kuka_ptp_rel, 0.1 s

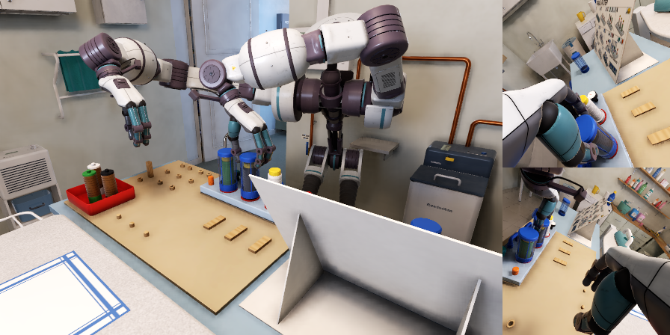R joints -28 118 78 77 126 -77 -47, 790 -435 231, 0 0 -100, 47 88 0, 55, tips 21 21 153, 30 96 155, 6 95 155. L joints 156 -1 -109 85 108 -110 155, 686 -137 162, 0 0 -100, -19 -98 0, 47, tips 21 -25 153, 30 -93 155, 6 -91 155. Torso joints 279. Base. Camera 1444 192 479, -85 -36 -38, -38 92 -2

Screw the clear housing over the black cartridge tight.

R: PTP_REL {A1 0.01, A2 0.02, A3 0.02, A4 -0.08, A5 0.02, A6 -0.05, A7 -0.03}
R: GRIP(54.7)
L: PTP_REL {A1 0.04, A2 1.13, A3 0.78, A4 2.46, A5 -3.27, A6 1.64, A7 -4.24}
L: GRIP(32.1)
